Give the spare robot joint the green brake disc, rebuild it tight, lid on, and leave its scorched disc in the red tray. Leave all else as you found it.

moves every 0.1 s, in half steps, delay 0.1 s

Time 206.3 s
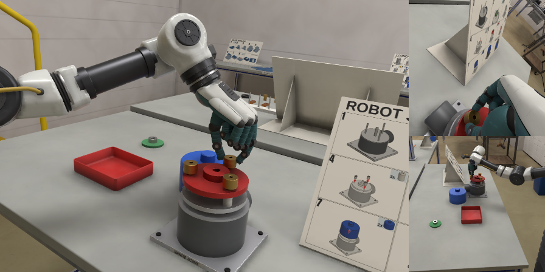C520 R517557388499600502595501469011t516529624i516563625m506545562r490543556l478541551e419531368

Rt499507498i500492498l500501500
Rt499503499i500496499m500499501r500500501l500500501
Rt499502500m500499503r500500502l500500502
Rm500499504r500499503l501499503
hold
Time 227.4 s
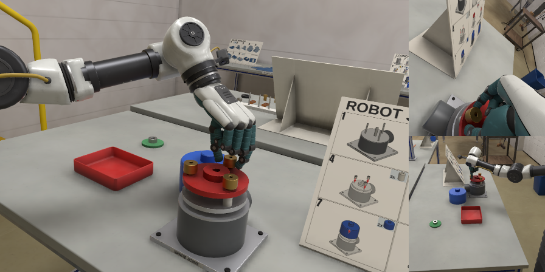C520 R516559388499600501581502442014t515527624i515568625m507544574r491540566l479539560e419525375

Rt500503499i500496499m500500499r499501499l500501499
Rt501507498i501492498m500500497r500500497l500500497
Rt501510497i502490497r500500497
Rm500500497r500500497l501500497
R496494500t500508498i501490498m500500497r500500497l501501497
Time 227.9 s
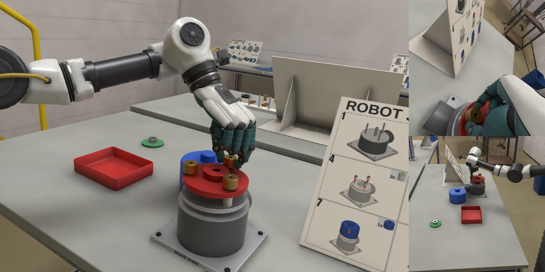C520 R516559388499600501581502442009t515531623i516565625m507544571r490540564l479539557e419525375

Rm500500497r500500497
Rt501508498m500500497r500500497l500500498
Rt501509498m500500497r500500497l500500498
R496496498500488500500
R496496498502460500500i502490497m500500497r500501498l500501498
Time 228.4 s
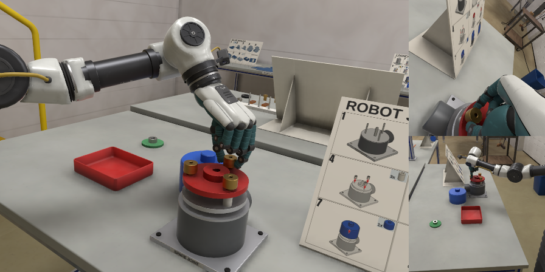C520 R516559388499600501582502442009t515531623i515565625m507544567r491540559l479540553e419524375

R496496498502432498500
R496496498502416498500t501507498m500500497r499501498
R498496498500410498500t501504499i501494499m500501498r499501499l500501499
R498494500500410500500i500495499m500501500r499502500l500501500
R496494500502418498500t500503499i500496499m500500502l500500501
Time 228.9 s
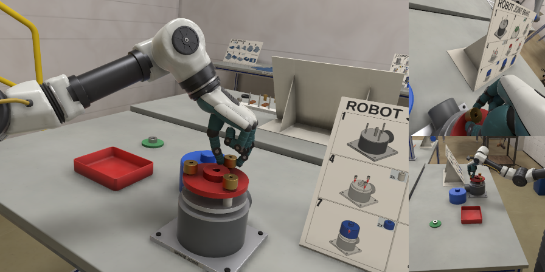C520 R516559388499600501600501501009t516531624i515565625m507545563r490541557l478541552e419535361

R496494500502446498500t499505499i501494499r500501501
R496494498t499506499i501493499
Rt499505499i501494499
Rt499504499i501496499
Rm500500501r500500501l501500501
hold
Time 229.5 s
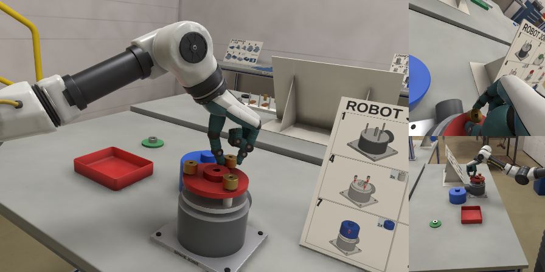C520 R516558388499600501595500531009t516531624i515565626m507544565r490542558l478541553e421535353

Rm500500502
R496496498
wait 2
Rt499502499i500496499
Rt500501500i500499500
Rt500499500i500501500
R496496498t500497500i500504500
Rt500496500i500504500
hold
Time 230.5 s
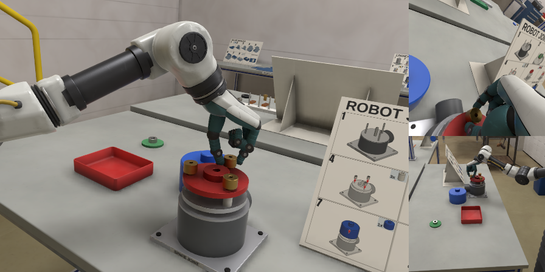C520 R516558388499600501595500531012t516529624i515568625m507544567r490542559l479541554e421535353

Rt500496500i500501500m500499503r500500502l500499502
Rm499499505l500498503
Rm499500505
Rm500500502r500500502l500499503
R496498500500508500500m500500502
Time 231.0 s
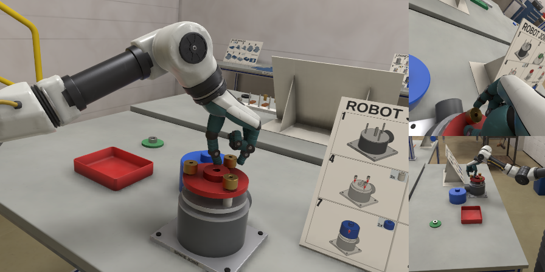C520 R516558388499600501595500531018t516524624i515570626m506543572r490542561l479539556e421535353

R498498500500538502500t500499501m500500502r500500502
R498498500500570502500r500500502l500500502
R496496502500588502500
R496494502498590500500r500499501
R496494500498584500500r500499501
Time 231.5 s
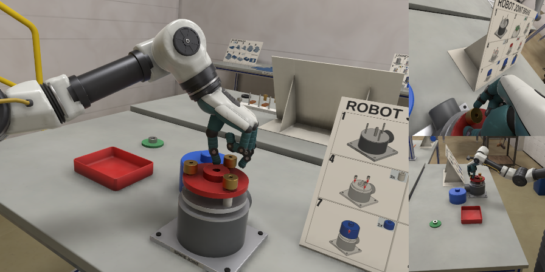C520 R516559388498600503599502485019t516523625i515570626m506543574r490542564l478539559e420535361

R496494498498578500500
R496496498498558500500r500499501
hold
Rr500499501
hold
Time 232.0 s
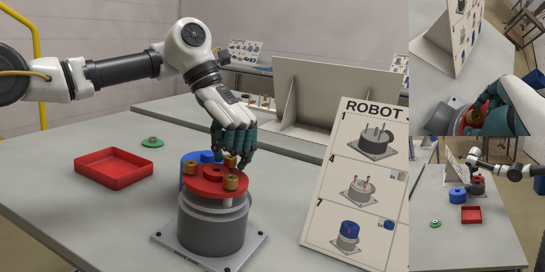C520 R517559388499600502581502442019t516523625i515570626m506543574r490540566l478539560e419524375

hold
Rt500506500i500495500
hold
Ri500494500
Rt500505499i500496499
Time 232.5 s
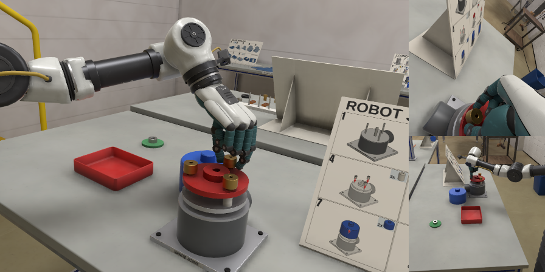C520 R516559388499600502581502442012t516528625i515566626m506543574r490540566l478539560e419524376

Rt500509498i501492498m500500498r500500498l501501498
Rt500511497i501489497m500500497r500500497
R494494499m500500497l501501497
Rt501510497m500500497r500500497
R496494498500494500500t500508498i501492498m500500497r500500497l500500498
R496494498500468500500t500506498i501494498m500500497l500500498
